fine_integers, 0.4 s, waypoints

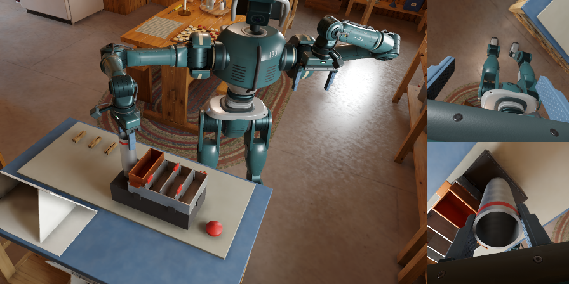R 406 -482 265, 0 0 -100, -87 -49 0, 52. L 317 149 418, 0 0 -100, 0 -100 0, 110. Base. Camera 1257 -388 1000, -74 17 -65, 14 99 9
40556,-48161,26477,-27131,15821,-23,5209,31689,14882,41828,31415,9,0,11000,0,0,0

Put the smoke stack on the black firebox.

40572,-48212,26014,-27119,15843,-29,4213,31680,14878,41852,31414,7,1,11000,-13,7,-2
